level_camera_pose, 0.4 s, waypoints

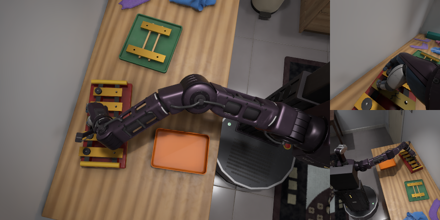R -277 759 171, -54 84 -4, -14 -4 99, 18, tips 13 18 104, 13 60 105, 5 36 62, -8 34 55, -18 33 50. Base. Camera 892, -1 97 25, 100 1 0
R431690293446584496486496599018t500500500i500500500m500500500r500500500l500500500 B500500500

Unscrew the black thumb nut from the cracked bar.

R431695293450587502502500600022t500497500i500504500m500500501r500500501
